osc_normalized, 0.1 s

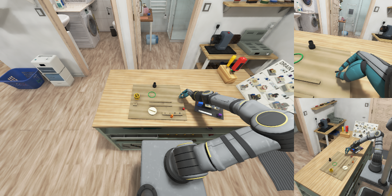R 491 -95 66, 10 59 -80, 96 -26 -7, 0, tips 12 30 105, 13 49 106, 5 37 60. Base. Head 0 53. Camera 14 158 677, 60 0 -80, 0 -100 0

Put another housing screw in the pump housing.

[0.011, -0.072, 0.018, -0.073, 0.039, -0.068, 1.00, 0.000, 0.000, 0.000, 0.000, 0.000, 0.000, 0.000, 0.000, 0.000, 0.000, 0.000, 0.000, 0.000, 0.000]
